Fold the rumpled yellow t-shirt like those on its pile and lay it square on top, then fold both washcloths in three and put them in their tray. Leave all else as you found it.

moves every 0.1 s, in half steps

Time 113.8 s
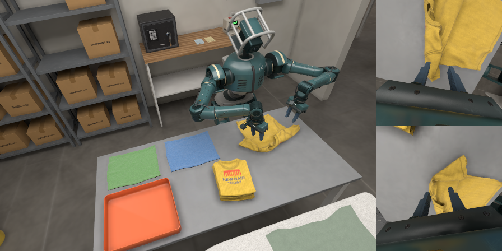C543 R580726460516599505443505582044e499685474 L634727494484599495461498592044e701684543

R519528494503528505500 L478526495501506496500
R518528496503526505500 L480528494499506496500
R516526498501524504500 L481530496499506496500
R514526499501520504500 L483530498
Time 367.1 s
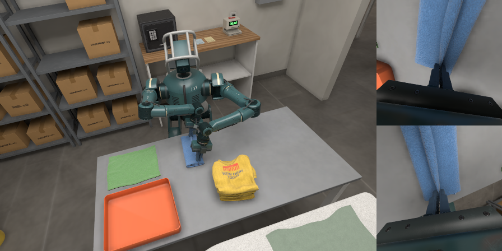C543 R482748492474596492406473478005e426678475 L493748442478596482594526522004e573692485

L501500498501500494500
hold
L500500500
R500500500500500498526 L500500500500500498526
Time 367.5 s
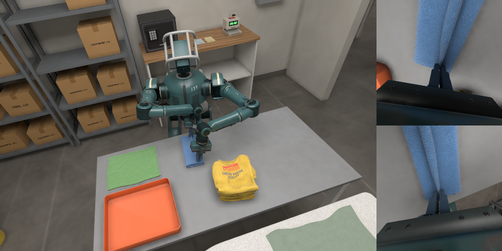C543 R482748491476597493406475478004e425678475 L493748442480596483595523522004e572692484

R502502500502500491500 L500498500502500491500
R502504500506500482500 L499498502507500484500
R500504498507500478500 L499498502508500480500
R501504498505500478500 L500500502505500478500
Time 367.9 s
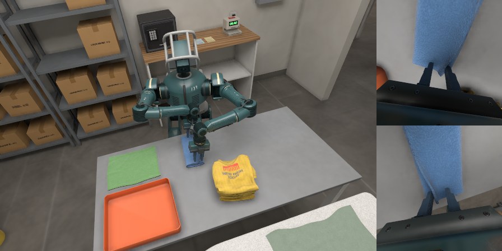C543 R482748491487599496403487478030e418680475 L493748442490599486597513522030e566690482

R502504501506500480500 L500500502506502480500
R502500501506500482500 L501500504506500482500
R509500502506502488500 L507498504504498489500
R515500503501504496500 L516498507501498496500
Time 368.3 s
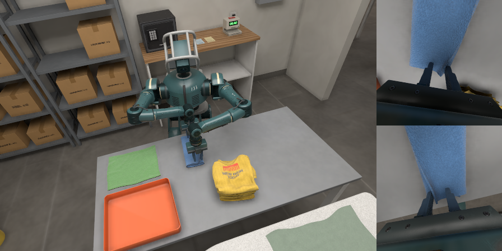C543 R483749491500600500402500478030e411684475 L494748443503599490597500523030e561687479

R525498502 L526498506500498500500e518490508
R530496503500502500500 L528498506500496500500
R524494507500504500500 L524496505
R518492506500506500500 L519494502500496500500
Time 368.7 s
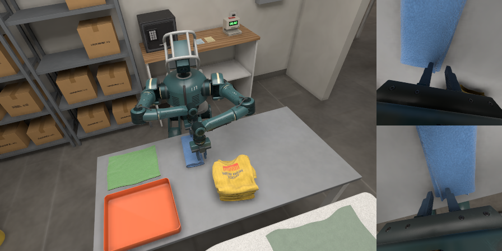C543 R489748492500600500402500480030e416683474 L499747444503599490597499525030e565686481

R509488504500514500500 L508490500500484502500
R502484501500526500500 L501484498501474504500
R496480501500532500500e493478504 L495478497503470503500
R494476499500532500500 L494474499503468503500
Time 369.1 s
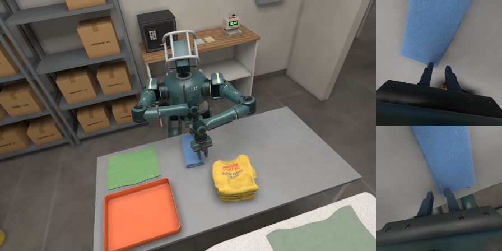C543 R490744493500600500400500498030e417680475 L500744444503600491591501541030e566685482

R494474499500530500500 L492472500501468504500
R494476501500530500500 L494474499500468502500
R494482501500532500500 L494480499500470502500
R492488502500532500500 L494488499501470504500
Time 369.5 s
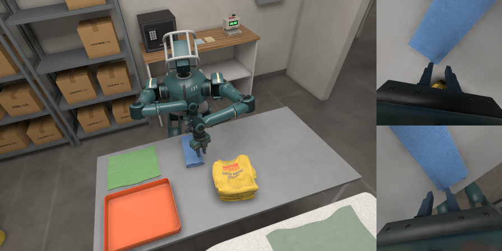C543 R489740493500600500402500519030e416677476 L499739444503600493580502560030e564682482

R492494500500532500500 L493494497501468504500
R493498497500534500500 L493498496502466501500
R491500498500534500500 L493500496502466501500
R492500500500532500500 L491502496500466502500
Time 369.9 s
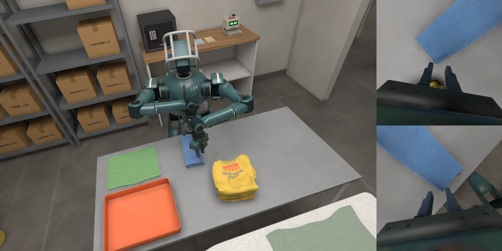C543 R487738493500600500411500546030e414675476 L497737443502600495560503580030e562682481

R492500500500534500500 L491502496500468502500
R490500500500534500500 L491500496502468501500
R487500499500534500500 L491500496502466501500
R487500499500534500500 L489500496500466502500
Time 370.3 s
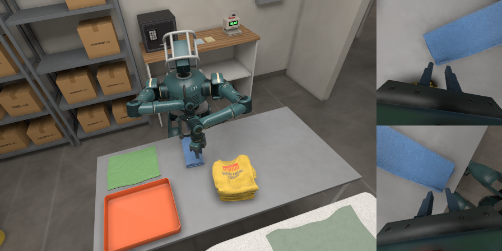C543 R484738493500600500426500568030e411674477 L495737442502600497538502593030e560682480

R489500498502532500500 L489500496500468502500
R489500496500532500500e487488505 L489500496502468501500
R487500497500534500500e487486507 L487502497502466501500
R487500499500534500500 L487502497500466502500
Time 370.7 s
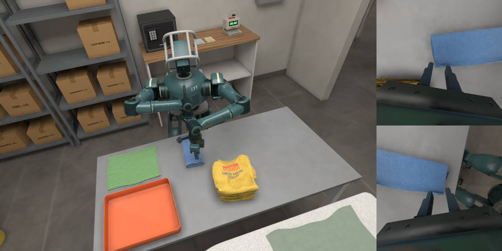C543 R482738492500600500446500584030e409672478 L492738441502600498512501599030e557682479

R487502497500534500500 L487502495500468502500
R487504497500534500500 L487502495500468502500
R485504497500534500500 L485504495502466501500
R485502497500530500500 L485504495502468501500e485494497
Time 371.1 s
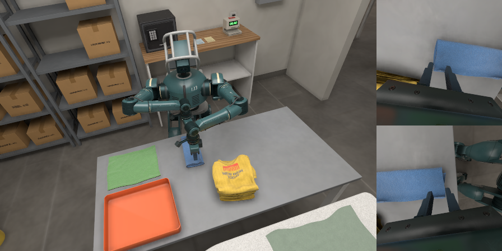C543 R479739492500600500470500596030e406671479 L489738440501600500487500599030e554682478

R491502498500518500500 L491502498500482502500
hold
L500500500500500500500
hold
